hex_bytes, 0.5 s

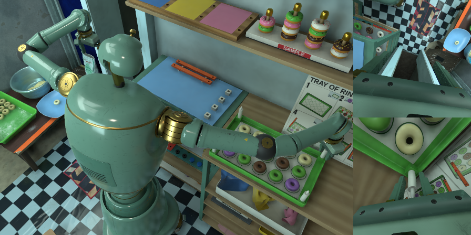R 589 1051 655, 15 99 4, -25 0 97, 34. L -469 936 1214, 0 100 0, -88 0 47, 110. Base. Camera 1105, -3 77 64, 100 3 0

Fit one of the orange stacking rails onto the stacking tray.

7B38205427FB7FE7E0B0C800800800800800800000800800800
